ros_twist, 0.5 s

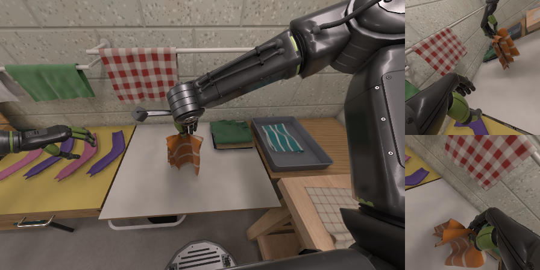R 454 10 241, 2 -1 -100, 100 4 2, 0, tips 14 43 122, 22 59 126, 4 58 125, -13 53 122, -27 55 109. L 457 359 212, 21 -26 -94, -57 75 -33, 45, tips 15 -17 124, 21 -77 126, 4 -77 126, -13 -78 121, -28 -80 110. Base. Head -8 45. Camera 103 -8 587, 70 -10 -71, -14 -99 0

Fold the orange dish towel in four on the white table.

right_twist: {linear: {x: -0.005, y: -0.010, z: 0.000}, angular: {x: 0.00, y: 0.03, z: -0.33}}
right_gripper: {position: 0.000}
right_thumb: {thumb_x: 0.000, thumb_y: 0.000, thumb_z: 0.000}
right_index: {index_x: 0.000, index_y: 0.000, index_z: 0.000}
right_middle: {middle_x: 0.000, middle_y: 0.000, middle_z: 0.000}
right_ring: {ring_x: 0.000, ring_y: 0.000, ring_z: 0.000}
right_little: {little_x: 0.000, little_y: -0.002, little_z: 0.000}
left_twist: {linear: {x: 0.000, y: 0.000, z: 0.000}, angular: {x: 0.00, y: 0.00, z: 0.00}}
left_gripper: {position: 0.045}
left_thumb: {thumb_x: 0.000, thumb_y: 0.000, thumb_z: 0.000}
left_index: {index_x: 0.000, index_y: 0.000, index_z: 0.000}
left_middle: {middle_x: 0.000, middle_y: 0.000, middle_z: 0.000}
left_ring: {ring_x: 0.000, ring_y: 0.000, ring_z: 0.000}
left_little: {little_x: 0.000, little_y: 0.000, little_z: 0.000}
cmd_vel: {linear: {x: 0.000, y: 0.000}, angular: {z: 0.000}}
head: {pan: 0.00, tilt: 0.00}
